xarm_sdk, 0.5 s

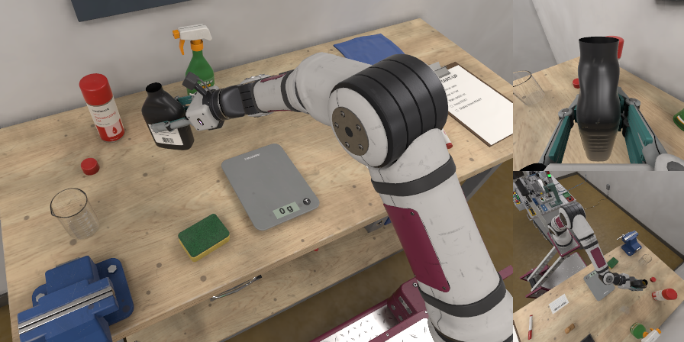R 498 -706 146, 66 -57 -49, -66 -76 0, 45. Camera 610 -82 743, -31 -53 -79, -89 45 5
arm.set_servo_cartesian([498.1, -706.2, 145.7, -179.8, -60.4, -41.1])
arm.set_gripper_position(317)

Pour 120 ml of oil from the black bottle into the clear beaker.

arm.set_servo_cartesian([594.0, -646.8, 159.3, -180.1, -40.2, -29.3])
arm.set_gripper_position(246)
